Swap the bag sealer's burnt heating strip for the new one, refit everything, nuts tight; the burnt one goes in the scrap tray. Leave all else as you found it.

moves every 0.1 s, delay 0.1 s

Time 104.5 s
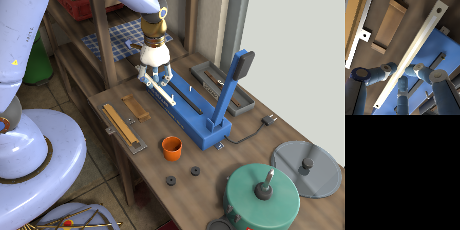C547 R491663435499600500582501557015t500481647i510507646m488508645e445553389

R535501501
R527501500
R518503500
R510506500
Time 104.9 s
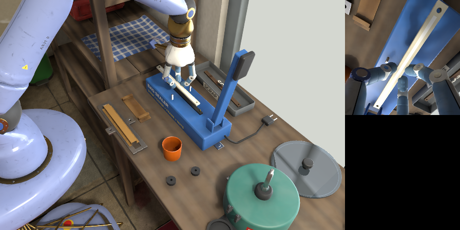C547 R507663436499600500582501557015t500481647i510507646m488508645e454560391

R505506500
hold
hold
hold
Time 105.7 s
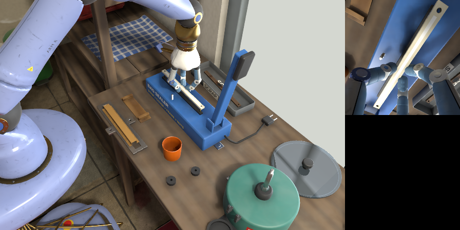C547 R510668435497600496583504555015t500481647i510507646m488508645e457564393

R499506499
R500506500
R500505500
R500505500
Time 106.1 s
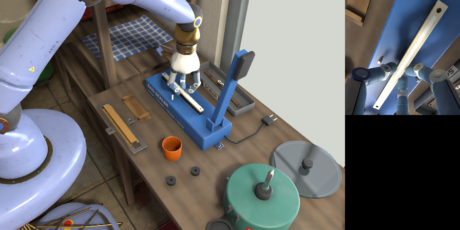C547 R510670435498600496584504555015t500481647i510507646m488508645e458565394

R500505500
R500504500
R500502499
hold
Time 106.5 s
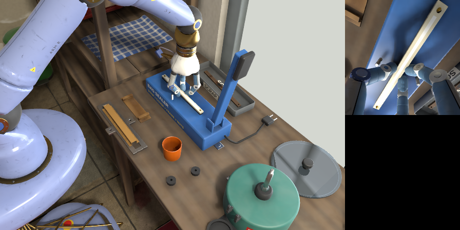C547 R510672435498600496584504555014t500481647i510507646m488508645e459566395

hold
Rt500504498i499497499m499497500
Rt500501500i500499500m500499500
R500501500t500499500i501500500m499500500
Rt500499500i501501500m499501500
Rt500498500i502501500m498501500
Rt500498500i503501500m497501500
Rt500496500i505502500m496502500
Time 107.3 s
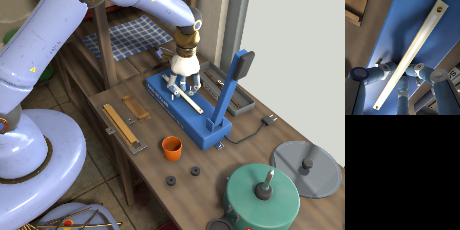C547 R510673435498600496584504555018t500479647i511508645m487509645e459566395

hold
Ri504502501m498501500
Ri503502501
R500498500t500501500
R500490500t500502500
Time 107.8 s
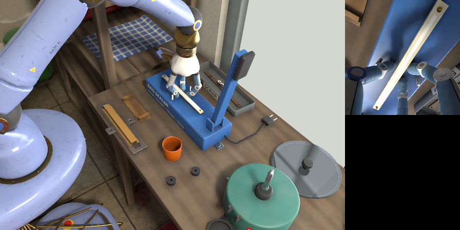C547 R510673435498600496584504555025t500475647i515510645m484510645e459566395

R499481500i503501501m499500501
R495475498m498501501
R488475496m498501501
R471482492501499500500m498501501
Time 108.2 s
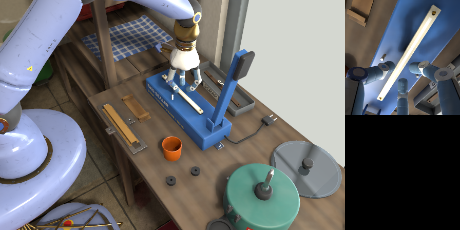C547 R509666435498600496584504555027t500477647i518511646m483511646e456563393

R455491489i501500500
R445496486
R441498485500500500500m499500500
R439499484501499500500
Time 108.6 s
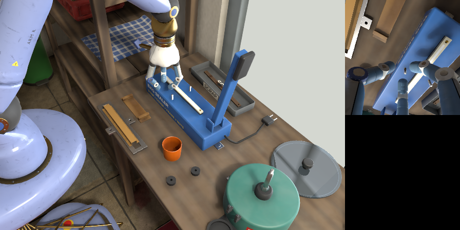C547 R492661430499600498583502555028t500477647i519511647m481511647e443552387

R440500484
R443503485500499500500
R450508487
R467518491500500501500
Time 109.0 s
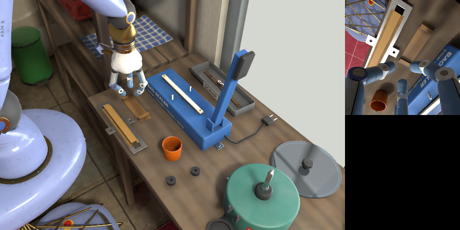C547 R466661424500600499583500556029t500477647i519511647m481511647e427543380

R485526496501500501500
R495526499
R498521500
R499512500
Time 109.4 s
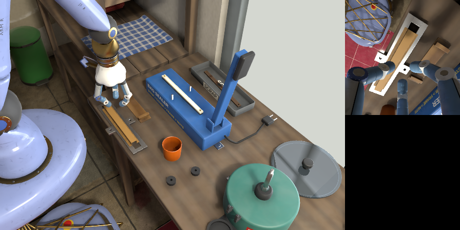C547 R457671421500600500582500557029t500477647i519511647m481511647e427543382

hold
hold
hold
R503505494t500498500i502501500m498501500
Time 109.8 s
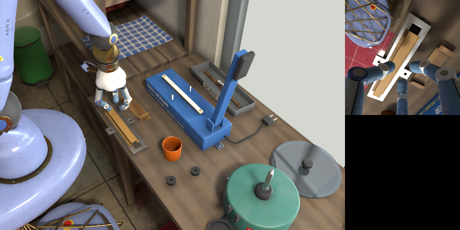C547 R456674421500600500582500557029t500477647i519511647m481511647e429544384

R506510488t500496500i504502500m496502500
R508514485t500496500
R508515484i503502500e516506499
R505515489
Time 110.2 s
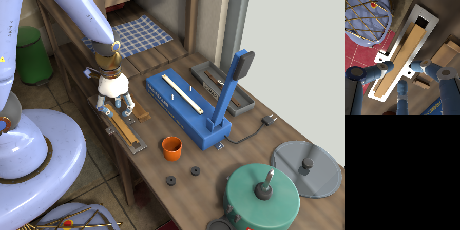C547 R459678417500600500582500557035t500474647i522513647m478513647e433546385

R503514495
R501511499
R500507500
hold
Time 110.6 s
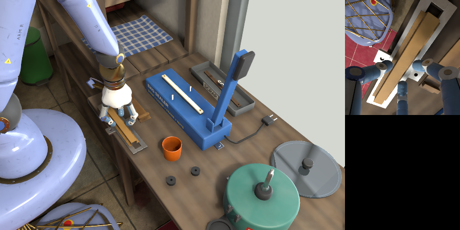C547 R460684414500600500582500557038t500473647i524514647m477513647e438549386

R500501500
hold
hold
Rt500504500i498499500m503498500
Rt500509500i493496500m508496500
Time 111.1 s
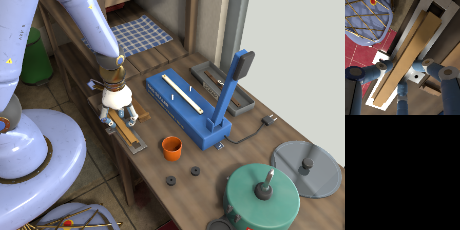C547 R460685414500600500582500557038t500473647i524514647m477513647e439549387

Rt500513500i490494500m511494500
Rt500511500i489494500m511494500
Rt500503498i498498498m502498498
Rt500505496i497496496m503495496
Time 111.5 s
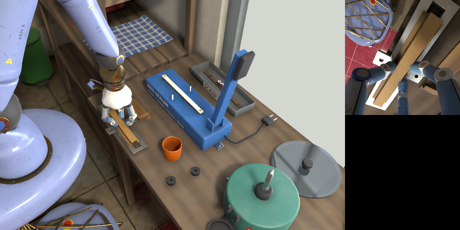C547 R460685414500600500582500557025t500480649i517511648m483511648e439549387

R500500500i499496497
R500496500
R500493500i500496499m502496498
R500488500i497497498m503497498
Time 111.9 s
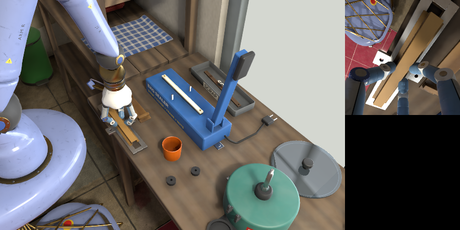C547 R460684414500600500582500557024t500479647i517511646m484511646e438549387

R500483500500499500500
R500477500
R501472500500500500500
R504464501
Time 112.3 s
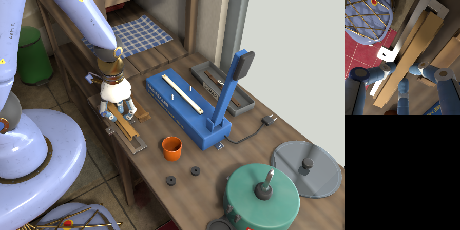C547 R460677414500600500582500557024t500479647i516511645m485511646e433545382

R510459504
R528470513
R547486522
R557496526
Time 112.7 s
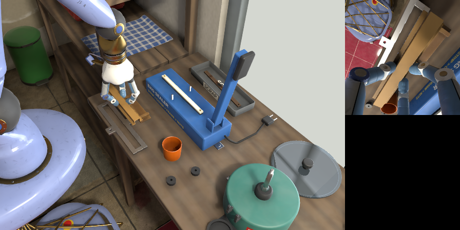C547 R466662417500600501582499557023t500479647i516511645m485511645e426542376

R557499525i499497499m502496499
R556500525
R557501525
R552502523
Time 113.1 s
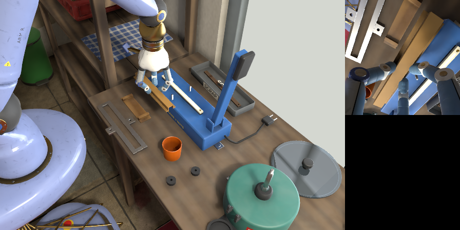C547 R491660428499600500582501557024t500479647i516511645m485511646e443550384

R544502520
R533504515
R524506510
R513510505501500499500
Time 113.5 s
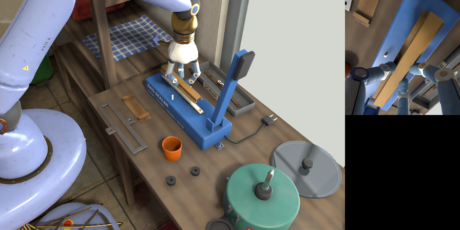C547 R510661436499600499582501557024t500479647i516511645m485511646e455561391

R504511502
R501507501
hold
Rm501495499
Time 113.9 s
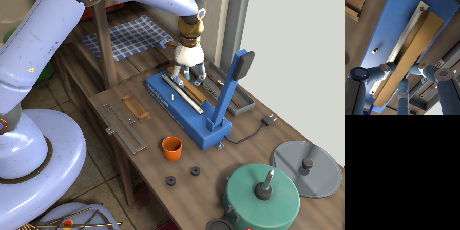C547 R513665438500600500582500557024t500479647i516511645m485511646e458564392

hold
R499500499499501501500
R495503497496501505500i498497499m503497498
R492507495492500510500
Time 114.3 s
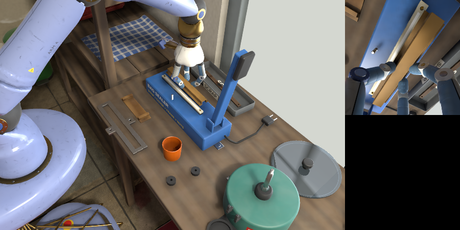C547 R513665438499600499582501557024t500479647i516511645m484511646e458564392

R494508496492500510500
R497508498494500507500
R498506499497500504500
R499505500
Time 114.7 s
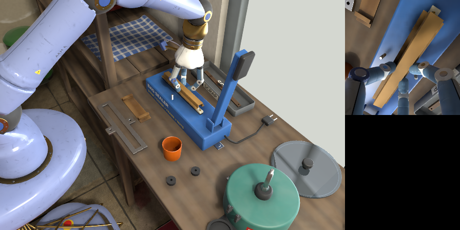C547 R510668436487599489581517555023t500479647i516511645m485511645e462571396

R499503499
R498502498501500499500
R498502498503500496500
R498503499505500493500
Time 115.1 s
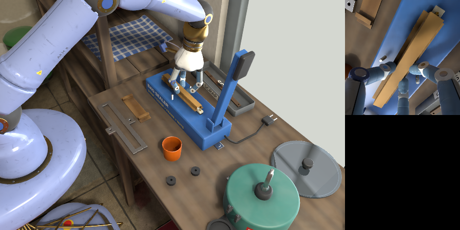C547 R510670436486598489581518555023t500479647i516511645m485511645e463571396

R498504500505500493500
R499504500503500495500
R500503500502500497500
hold
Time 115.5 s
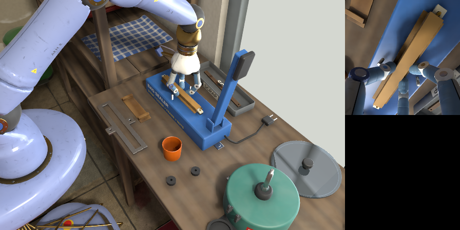C547 R509672435495600495582507556023t500479647i516511645m485511645e460567394

hold
R500499500t500504498i498498499m501497499
R500498500t500501500i499499500m500499500
Rt500499500i501500500m499500500
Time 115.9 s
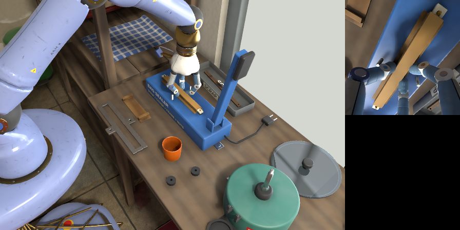C547 R509672436496600496582506556024t500479647i516511645m485511645e459566394

Rt500499500i502501500m499501500
Rt500498500i502501500m498501500
R500498500t500498500i503501500m497501500
R500490500t500494499i506503500m494503500
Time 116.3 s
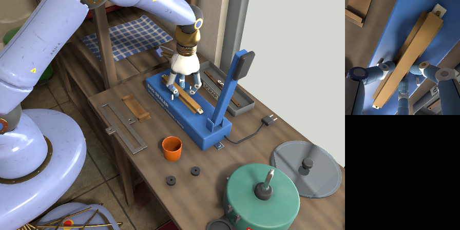C547 R509672436496600496582506556027t500477647i517512645m484512645e459566394

R499481499t500489500i511505501m489505501
R494477497t500485500i515507501m485507501
R486477493500499499500t500483500i517509501m482508501
R471484487t500483499i518509500m482509500
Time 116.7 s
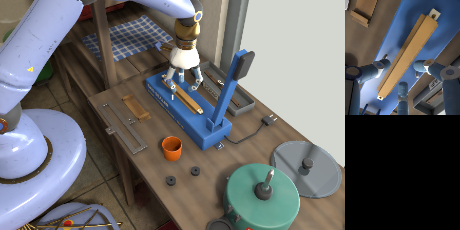C547 R508665435496600496583505556048t500467647i527516646m474516646e457563392

R457493481501499500500t500483499i518510500m482510500
R448498476501498500500t500482500i518510500m483510500
R444499474500498499500t500482500i517510500m483510500
R442499473500498499500t500482500i517509500m483510500
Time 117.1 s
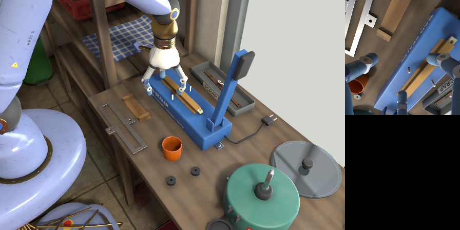C547 R492661427498600498581503558094t500445647i548528647m453527647e443551385

R444502474501498500500t500487500i511506500
R453513478501498501500
R464524483500498501500
R481530491
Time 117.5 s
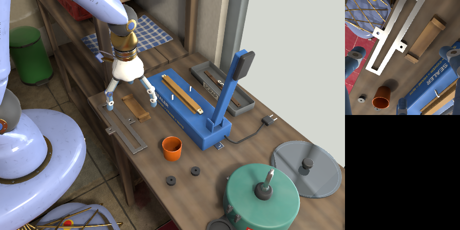C547 R468663417500600500580500561130t500427647i564536647m437537647e428542378

R493531497500499500500
R499528500
R499522500501499500500
R500511500
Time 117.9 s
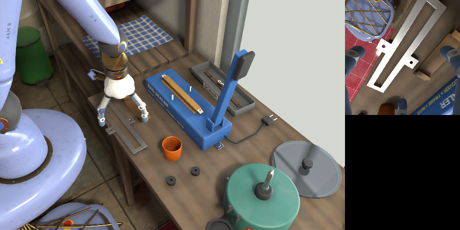C547 R463676414500600499579501562131t500426647i564537647m436537647e434545382

R500503500
hold
hold
R501509501500499500500
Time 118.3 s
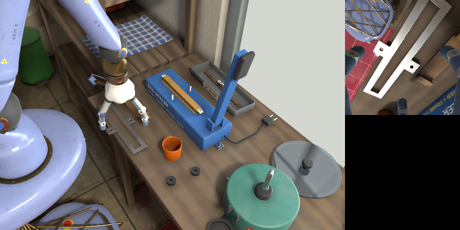C547 R463679414500600500578500563131t500426647i564537647m436537647e436547384

R501517502
R501516502500499500500
R500511501
R500507500
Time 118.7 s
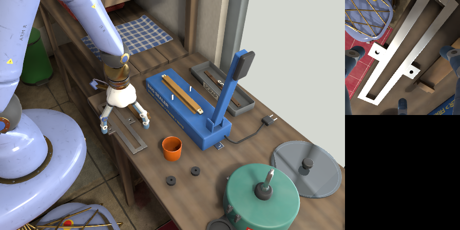C547 R464685415500600500577500564131t500426647i564537647m436537647e440550387

R500505500
hold
hold
hold
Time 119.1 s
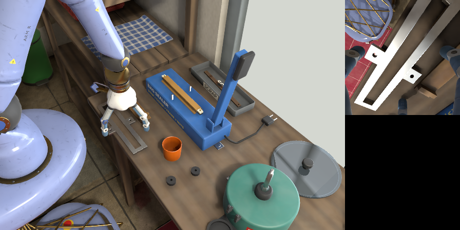C547 R464687415500600500577500564132t500426647i564537647m436537647e442551389

Rt500507500i496498500m504498500
Rt500513500i491495500m509495500
Ri491495500m509494500
Rt500496500i491495500m509494500
Rt500492500i491495500m509494500
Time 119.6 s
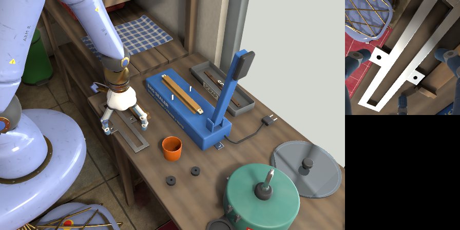C547 R463687415500600500577500564112t500437647i556532647m444532647e442551389

Ri491495500m510495500
Ri491495500m510495500
Ri490495500m510495500
Ri490494500m510494500
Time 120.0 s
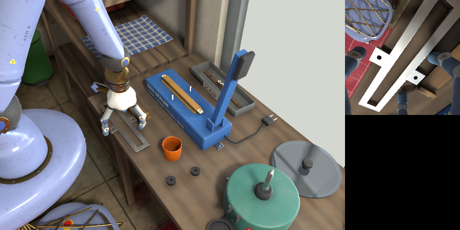C547 R464687415500600500577500564101t500428647i546526647m455526647e442551389

Ri490494500m510494500
Ri490494500m510494500
Ri489493500m511494500
Ri489493500m511493500
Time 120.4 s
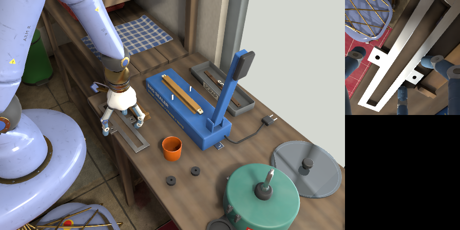C547 R464687415500600500577500564085t500428647i535521647m467519647e442551389

Ri489493500m511493500
Ri488493500m511493500
Ri489493499m507496499
Rt500518500i493495496m507496496
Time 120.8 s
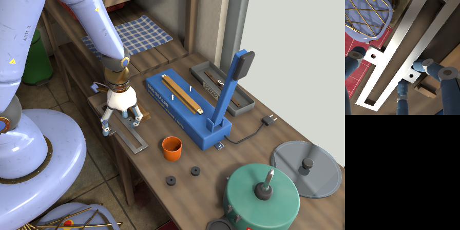C547 R464687415500600500577500564066t500427647i522514648m479512647e442551389

hold
Rt500519500i495496497m506496497
Rt500514500i496496498
Rt500510500i495496498m505496498
